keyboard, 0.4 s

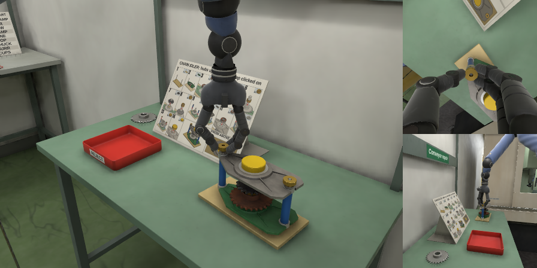R 53 405 772, 0 100 0, 100 0 1, 18, tips 0 -20 175, 15 20 177, -15 19 177. Base. Camera 562, 0 44 90, 100 0 0

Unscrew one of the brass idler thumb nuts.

> d2 e17 z4 thumb 0 -20 7 index 0 18 6 middle 0 16 5
